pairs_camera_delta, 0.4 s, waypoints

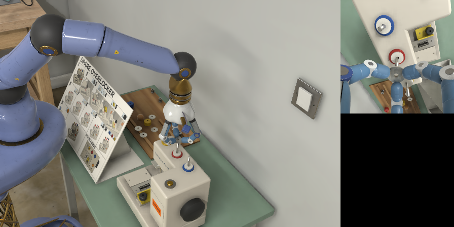R 21 78 1172, -4 79 61, -94 -23 24, 21, tips 0 -20 133, 15 8 133, -16 9 133. Base. Camera 1037, 4 -79 -61

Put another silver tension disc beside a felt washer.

position x=+0 y=+3 z=-1 rotation rx=+0.0 ry=-0.1 rz=-0.2 grip=-15 thumb thumb_x=+0 thumb_y=+6 thumb_z=-3 index index_x=-8 index_y=-5 index_z=-6 middle middle_x=+9 middle_y=-3 middle_z=-6
